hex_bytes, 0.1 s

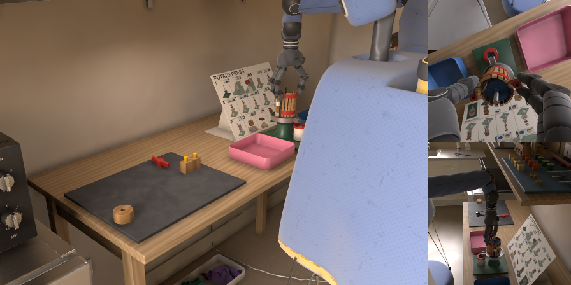R 305 431 1628, 2 100 -1, -92 2 -40, 78, tips 0 -55 177, 15 45 178, -15 47 178. Base. Camera 645, 0 37 93, 100 0 0

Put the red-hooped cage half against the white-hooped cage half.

7E581181080C8057F6810800800800800800800800800800800800800
